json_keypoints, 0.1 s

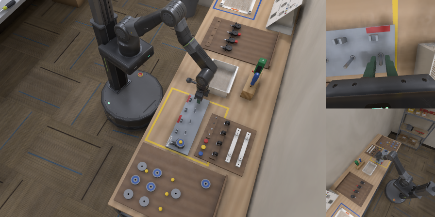R 655 -15 829, 0 0 -100, -27 96 0, 22. Base. Camera 1028 -820 2189, -32 39 -86, 77 64 0
{"arm": {"points": [655.1, -15.1, 948.7, 661.1, -34.8, 828.7, 649.7, 5.2, 828.7]}, "base": [0.0, 0.0, 0.000]}

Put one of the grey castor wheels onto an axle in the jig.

{"arm": {"points": [654.7, -13.5, 966.9, 660.7, -33.2, 846.9, 649.3, 6.9, 846.9]}, "base": [0.0, 0.1, 0.000]}
